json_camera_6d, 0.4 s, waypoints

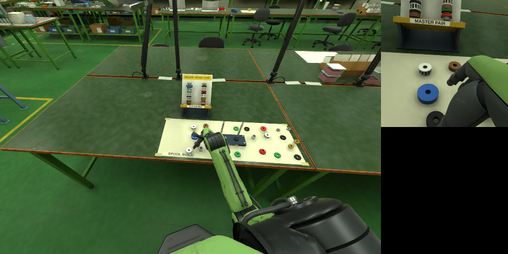R 46 73 757, -40 48 78, 40 -68 62, 61, tips 19 -2 126, 17 106 124, 6 42 72, -9 39 65. Base. Head -18 48. Camera 663, 0 -67 -74
{"arm": {"position": [0.046, 0.073, 0.757], "rotation": [-0.825, -0.558, -0.085, 0.396, -0.679, 0.618], "gripper": 0.061, "thumb": [0.019, -0.002, 0.126], "index": [0.017, 0.106, 0.124], "middle": [0.006, 0.042, 0.072], "ring": [-0.009, 0.039, 0.065]}, "base": [0.000, 0.000, 0.000], "head": [-0.316, 0.836]}

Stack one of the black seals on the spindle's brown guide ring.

{"arm": {"position": [0.046, 0.078, 0.763], "rotation": [-0.825, -0.558, -0.085, 0.395, -0.679, 0.619], "gripper": 0.062, "thumb": [0.015, 0.001, 0.124], "index": [0.015, 0.098, 0.126], "middle": [0.006, 0.043, 0.075], "ring": [-0.009, 0.040, 0.066]}, "base": [0.000, 0.000, 0.001], "head": [-0.314, 0.834]}
